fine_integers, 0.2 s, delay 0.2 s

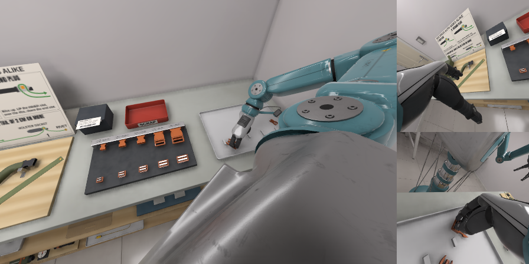R 210 -414 27, 0 2 -100, 0 100 2, 3, tips 14 38 125, 24 56 125, 6 56 125. L 462 227 227, 0 0 -100, -100 0 0, 96, tips 15 12 123, 21 -106 124, 4 -106 125. Base. Head -49 52. Camera 112 -56 525, 41 -47 -78, -75 -66 0
21009,-41423,2651,-72,31394,282,314,1402,3760,12466,2360,5556,12528,622,5591,12507,46243,22660,22679,22215,-22212,3,9600,1517,1199,12309,2119,-10566,12424,410,-10620,12530,0,0,0,-8504,8993

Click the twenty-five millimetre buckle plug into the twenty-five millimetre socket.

20740,-41360,2458,-59,31425,309,409,1596,3666,12463,2378,5559,12464,624,5613,12520,46239,22633,22682,22214,-22214,-1,9600,1517,1199,12309,2119,-10566,12424,410,-10620,12530,0,0,0,-8502,8993
